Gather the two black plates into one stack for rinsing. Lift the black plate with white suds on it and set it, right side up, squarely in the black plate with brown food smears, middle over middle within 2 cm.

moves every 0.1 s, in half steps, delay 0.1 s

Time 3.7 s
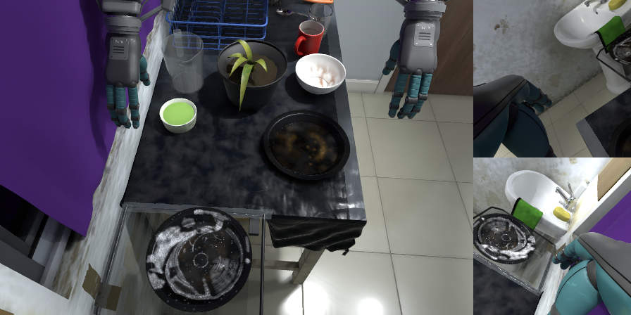C556 R453629373500600500490500400096t515488623i521606624m504606625r487607622e449593486 L580621373500600500509500600096t515512623i521394624m504394625r487393622e632606466

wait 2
Ri501500500r500489501
Ri502500500m501500500r500458494
Rm502500500r502437467
Rr503451448
Ri501500500r502480459
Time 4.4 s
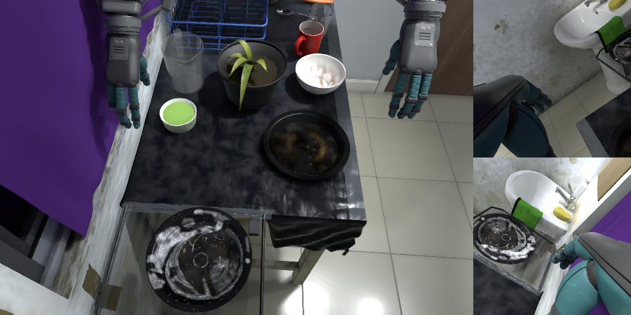C556 R453629373500600500490500400096t515488623i523605624m505606625r489549601e449593486 L580621373500600500509500600096t515512623i521394624m504394625r487393622e632606466

Rr501497481
Rr500499493
Rt500501500i500499500m500499500r500500495
R502502496500508496500t500512501i500485501m500488500r500501496
R505506488501520488500t500512501i500485501
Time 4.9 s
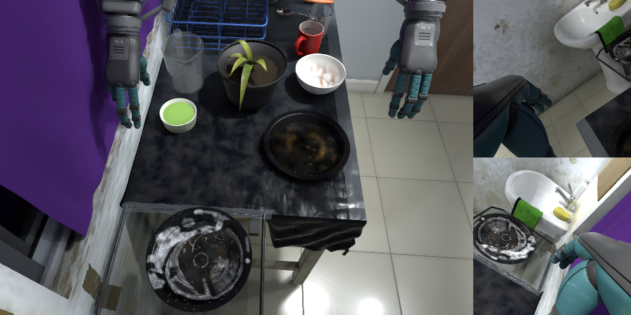C556 R453629373500600500490500401096t515489623i524604625m506605625r490540567e449593486 L580621373500600500509500600096t515512623i521394624m504394625r487393622e632606466

R509510481501538480500t500514501i500488500m500488500
R514510473502550472500t500512500i500489500m500488500
R516512471504560468500t500513500i500488500m500488500
R520512467504564466500t500513500i500488500m501488500
R520514469504566466500t500511500i500494500m501488500
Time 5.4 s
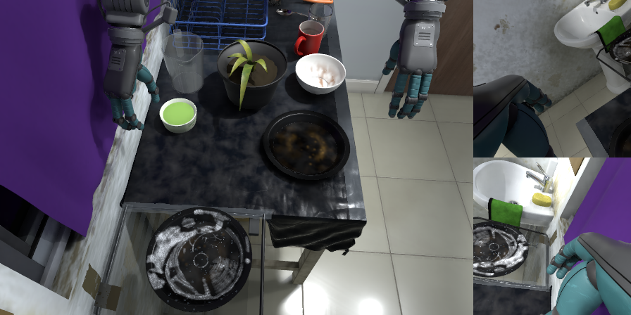C556 R456632367521598498454508412056t515511624i524580625m506584625r490540566e458597480 L580621373500600500509500600096t515512623i521394624m504394625r487393622e632606466

R520514471502564466500t500508500i500495500m500495500
R518514473502564466500t500502500i500496500m500495500
R516516473502564466500t500499500i500499500m500499500
R518516475504566466500t500506499i500497499m500495499r500500499e540502467
R515516479504566466500t500500499i500499500m500499500r500499500e520496473
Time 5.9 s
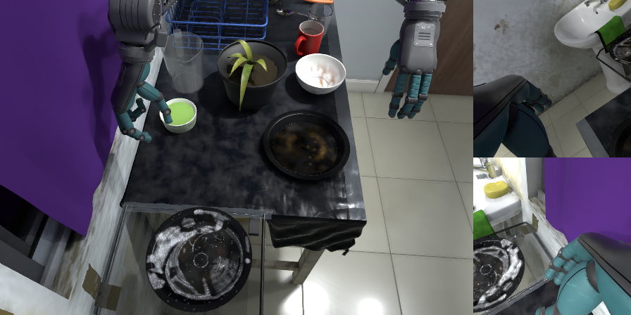C556 R462635359544588482419530449040t515519624i524573625m507574625r490540566e474601471 L580621373500600500509500600096t515512623i521394624m504394625r487393622e632606466

R513516481504566466500t500507499i500496500m500496499r500500499e501494480
R515518481502564466500t500499500i500500501m500500501r500500501e497492482
R515518481502564466500t500499501i500501500e495492484
R517518481502564464500m500501500e503492482
R517518481504566464500e499494482
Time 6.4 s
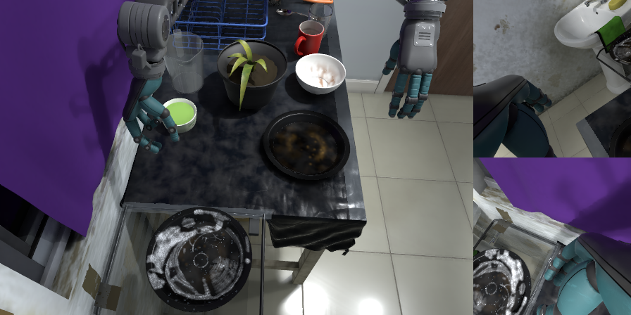C556 R466638353551574457417556498035t515522624i524572625m506572626r490540566e476600465 L580621373500600500509500600096t515512623i521394624m504394625r487393622e632606466

R517518483504566464500e499494482
R515518485504566466500e497494486
R513518485502566466500e503494486
R515518487502564466500e505494486
R515516487502562466500e519496485
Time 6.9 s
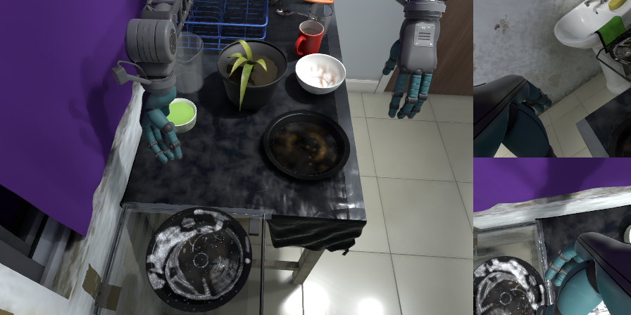C556 R469643348540561432449577539036t515521625i524572625m506572625r490540566e476598461 L580621373500600500509500600096t515512623i521394624m504394625r487393622e632606466

R513514487504554470500e527500484
R511512489504544476500e529502486
R508508495501528484500e521502491
R504502498500514494500
R500502500500504498500
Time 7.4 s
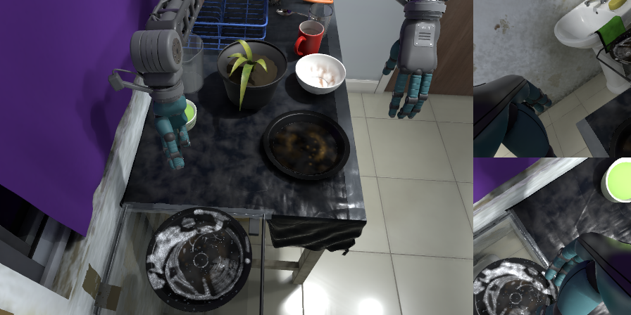C556 R472645345524556421484583554036t515521625i524572625m506572625r490540566e482598458 L580621373500600500509500600096t515512623i521394624m504394625r487393622e632606466

hold
hold
hold
R500504500 L500498500
R498510500e498510500 Le498510496
R500518500e498520500 Le497518492
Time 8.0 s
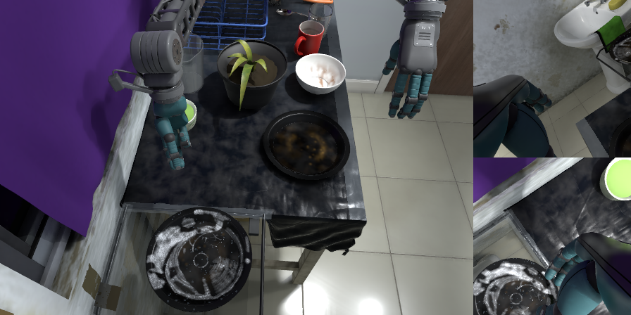C556 R471646345524556421485583554036t515521625i524572625m506572625r490540566e482598458 L580621373500600500509500600096t515512623i521394624m504394625r487393622e632606466

R500524500e500528500 Le497526488
R500528500e500530500 Le495528486
R500534500e500536500 Le495532484
R500540500e500540500 Le493536482
R500544500e500544500 Le491538479
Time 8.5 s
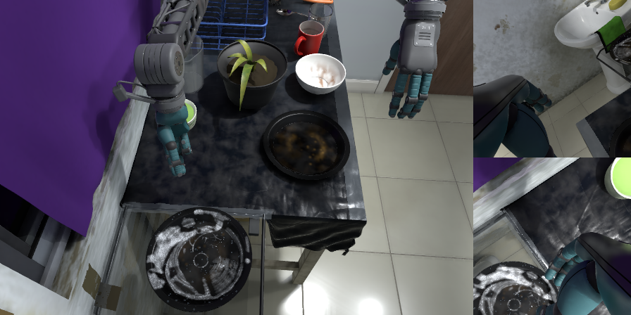C556 R471653345524556421485583554036t515521625i524572625m506572625r490540566e482605458 L580621373500600500509500600096t515512623i521394624m504394625r487393622e631612464

R500544500e500544500 L500498500e489540477
R500544500e500546500 Le490540475
R500544500e500546500 Le490540475
R500544500e500544500 Le492538475
R500540500e500540500 Le492534475
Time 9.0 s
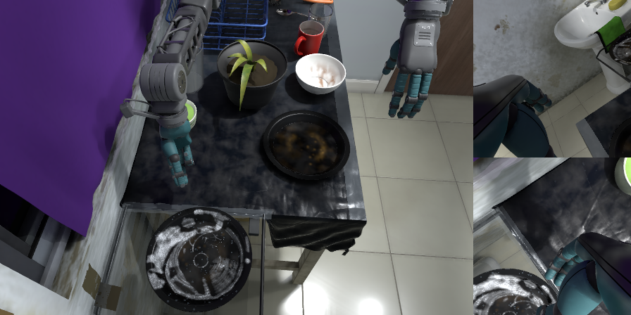C556 R471664345524556421485583554036t515521625i524572625m506572625r490540566e482616458 L580621373500600500509500600096t515512623i521394624m504394625r487393622e629622458

R500534500e500536500 L500500500e491528477
R500530500e500530500 L500502500e493524482
R500524500e500524500 Le493520485
R500518500e500518500
R500510500
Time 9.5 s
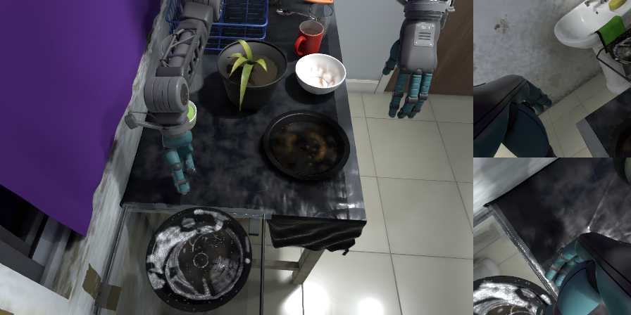C556 R471672345524556421485583554036t515521625i524572625m506572625r490540566e482624458 L580621373500600500509500600096t515512623i521394624m504394625r487393622e627629453

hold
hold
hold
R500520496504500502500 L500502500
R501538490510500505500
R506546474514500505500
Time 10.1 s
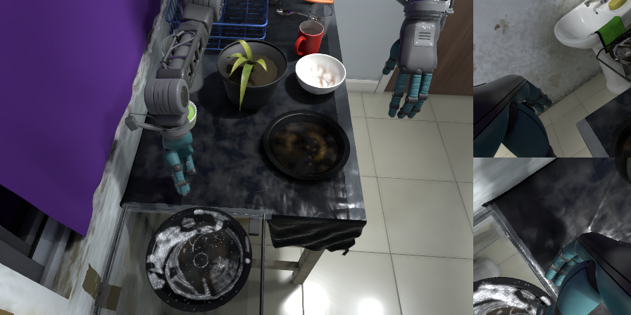C556 R471674345523557421484582555036t515521625i524572625m506572625r490540566e482625457 L580621373500600500509500600096t515512623i521394624m504394625r487393622e627630452

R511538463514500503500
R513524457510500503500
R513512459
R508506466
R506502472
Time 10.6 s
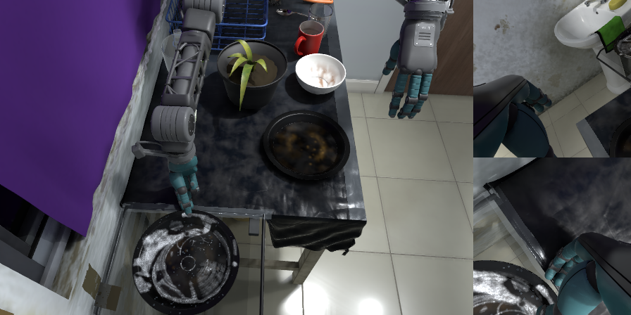C556 R474682337522564427482577562036t515521625i524572625m506572625r490540566e484617444 L580621373500600500509500600096t515512623i521394624m504394625r487393622e627630452

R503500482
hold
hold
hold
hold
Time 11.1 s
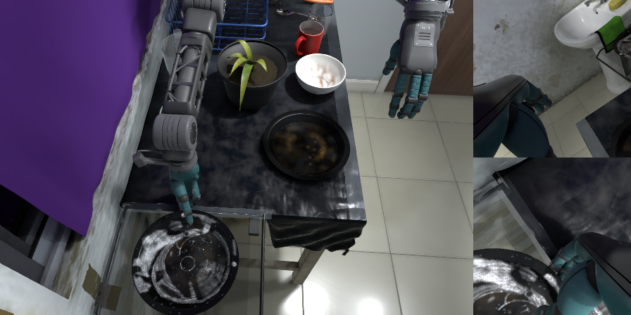C556 R474683333522564427482577562036t515521625i524572625m506572625r490540566e485613439 L580621373500600500509500600096t515512623i521394624m504394625r487393622e627630452

R490502501500506500500
R480502501500514500500
R476500498500516500500
R480500493500514500500m500502501
R488500493
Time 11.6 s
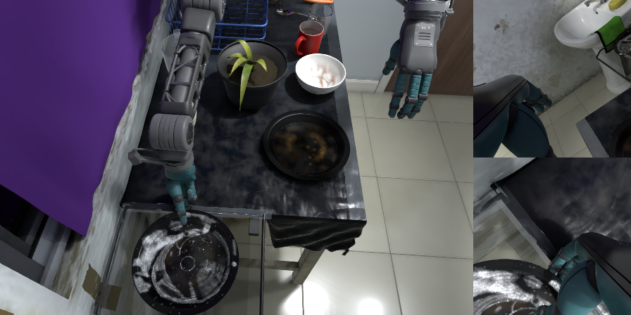C556 R471683333516564425487577563036t515521625i524572625m506571625r490540566e484612439 L580621373500600500509500600096t515512623i521394624m504394625r487393622e627630452

R496500496
hold
hold
Rt500506500i500495500m500495500
hold
Rt500506500i500495500m500494500
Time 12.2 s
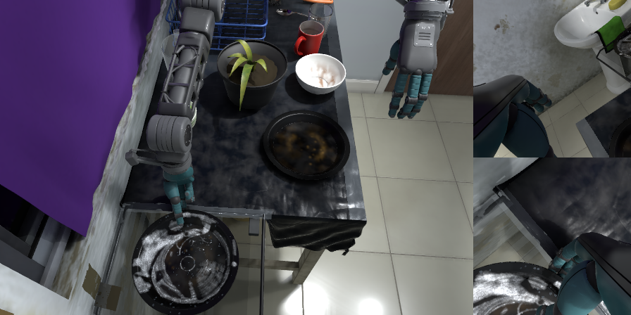C556 R470683332514564425488576563034t515522625i524572625m506571626r490540566e484611437 L580621373500600500509500600096t515512623i521394624m504394625r487393622e627630452

Rt500505500i500495500m500494500
Rt500505500i500495500m500499500
Rt500505500i500495500
Rt500505500i500499500
Rt500505500
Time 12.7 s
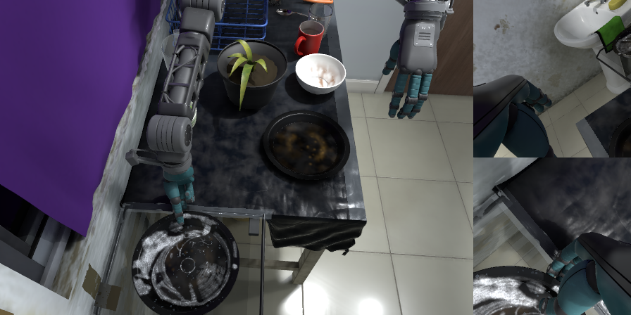C556 R470683332514564425488577563019t515531625i524564626m506566626r490540566e484611437 L580621373500600500509500600096t515512623i521394624m504394625r487393622e627630452

Rt500505500
Rt500505500
Rt500505500
Rt500505500
Rt500503499i500497499m500497499
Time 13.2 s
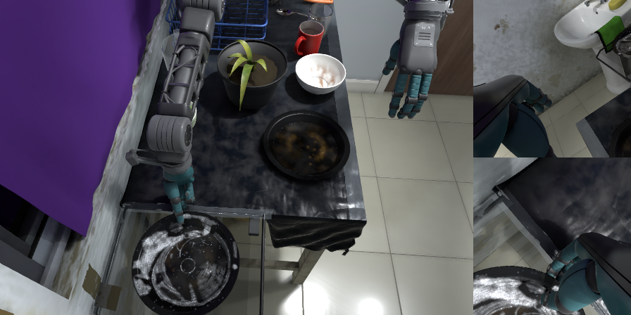C556 R470683332514564425488577563012t515539625i524565626m506566626r490540566e484611437 L580621373500600500509500600096t515512623i521394624m504394625r487393622e627630452

Rt501512494i499491497m500492497r500500498
Rt503523489i498486496m499487495r500500497
Rt504527484i497484494m499486493r500500497
Rt503524486m499488494r500500497
Rt503524486i498485494r500500497
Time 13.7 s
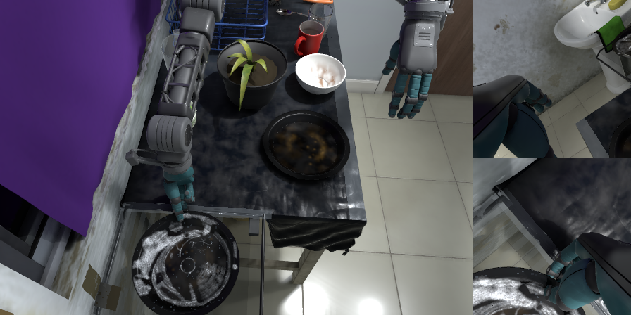C556 R470683332514564425488577563000t516548622i523560625m506560623r490540564e484611437 L580621373500600500509500600096t515512623i521394624m504394625r487393622e627630452

R500496500496500500500r500500497
R500488500490500497500r500500497
R500480504482500497500r500501497
R499470508472500496500
R499464512466500494500
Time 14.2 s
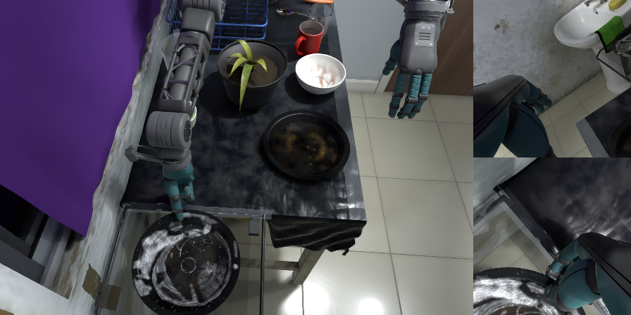C556 R470680332515560421489580559000t516548621i524560624m506560623r490541559e484615441 L580621373500600500509500600096t515512623i521394624m504394625r487393622e627630452

R499460514462500493500r500501498
R497458512466500494500e498540564
R497460512474500496500
R497470508484500497500
hold
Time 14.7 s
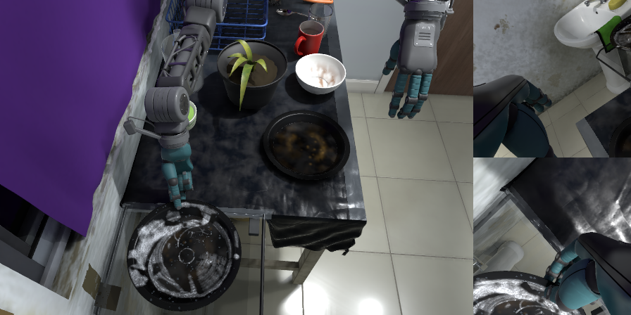C556 R470670334517536408493593536000t515547622i524559624m506561623r490542556e484626457 L580621373500600500509500600096t515512623i521394624m504394625r487393622e627630452

hold
R500500500498500500500
hold
hold
R511500509498484500500
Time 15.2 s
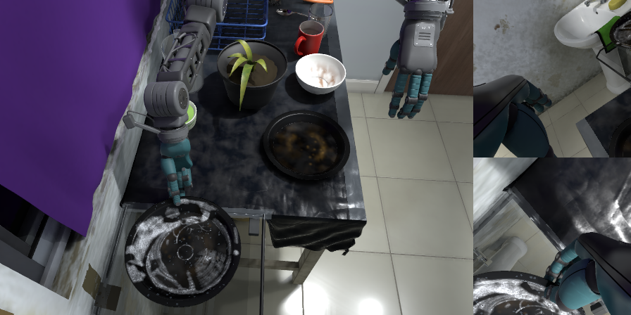C556 R469668335517533407494594533000t515547622i524559624m506561623r490542556e484627459 L580621373500600500509500600096t515512623i521394624m504394625r487393622e627630452

R525502518498468500500
R532504526500458500500e469502516
R536502526502458500500e455496515
R536500524504460500500e457494511
R538498527504460500500
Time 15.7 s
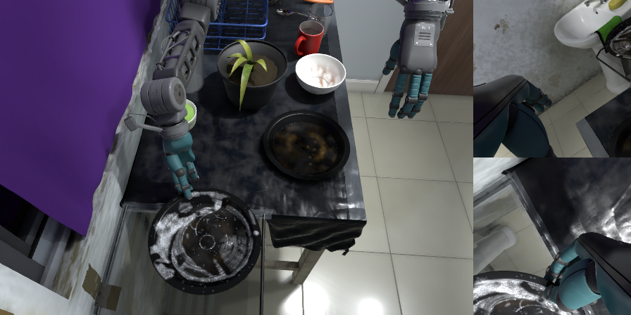C556 R476669339539534414486594531000t515547622i524559624m505561623r490542556e479627462 L580621373500600500509500600096t515512623i521394624m504394625r487393622e627630452

R540498527504458500500
R542498527504458500500
R540500527504460500500
R540500527504460500500
R540502529504460498500
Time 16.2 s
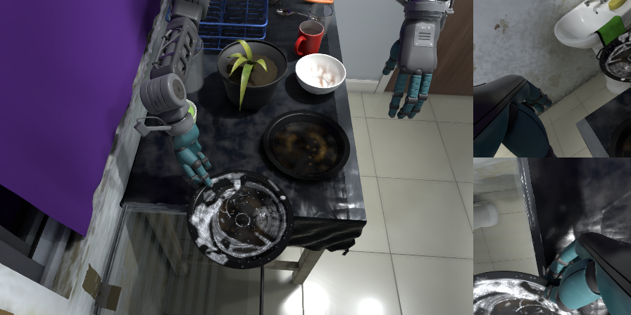C556 R487669347565538434475593528000t515547622i524559624m505561623r490542556e474626463 L580621373500600500509500600096t515512623i521394624m504394625r487393622e627630452

R542502527502458498500
R542500527502460498500
R544496525500460498500
R544498527500460498500
R544502527500458500500
